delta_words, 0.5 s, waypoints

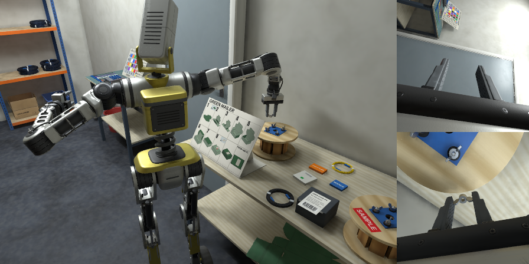R 401 649 1473, 0 100 0, -100 0 -6, 33. L -685 491 1387, 7 0 100, 0 -100 0, 50. Base. Camera 1620, -1 46 89, 100 2 0

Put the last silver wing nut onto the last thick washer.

R right 1 up 10 near 64 ccw 34 close 33 L right 0 B500500500
